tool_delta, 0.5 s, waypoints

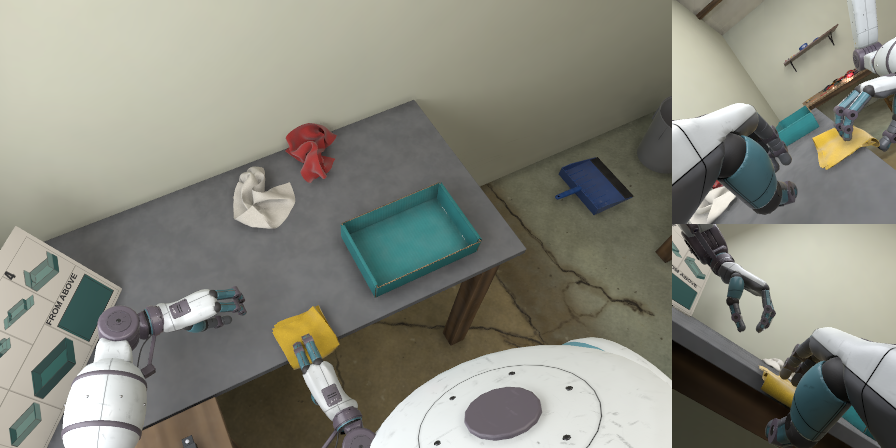R -112 1273 395, -32 65 69, -28 -76 58, 62, tips 21 17 153, 30 99 155, 6 100 155. L -286 1191 482, 49 83 26, -74 56 -38, 25, tips 21 -35 153, 30 -80 155, 6 -80 154. Base. Camera 2007, -3 85 52, 100 4 0

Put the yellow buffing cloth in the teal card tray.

R500513506500500500493t500504500i500498500m500498500 L500500500500500500499t499499500i500500500m500500500 B500500500
